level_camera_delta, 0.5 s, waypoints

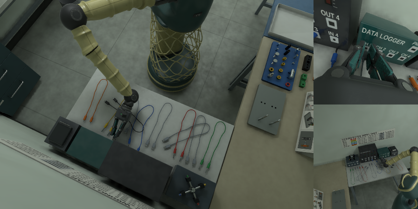R -215 1110 205, -39 30 -87, -91 0 40, 15. Base. Camera 1175, 2 95 32, 100 -2 0

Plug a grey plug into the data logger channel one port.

R496500491500500500493 B500500500
